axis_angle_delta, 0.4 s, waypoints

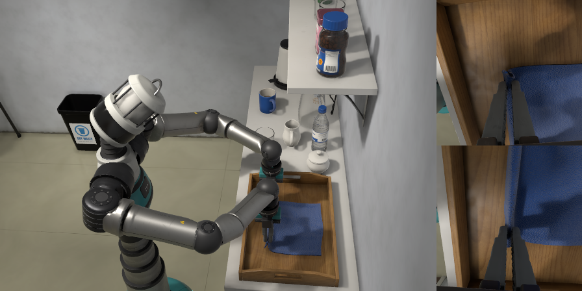R 459 20 49, 0 0 -100, 100 -3 0, 6. L 463 206 47, 0 0 -100, 100 -3 0, 7. Camera 507 -996 1285, -14 76 -63, 99 13 -7

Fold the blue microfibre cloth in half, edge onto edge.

right position: 3.4 -0.2 3.4; rotation: -0.05 -1.00 0.00 4.1; gripper: 0.7
left position: 3.2 0.0 3.4; rotation: 0.02 -1.00 0.00 4.3; gripper: 0.7
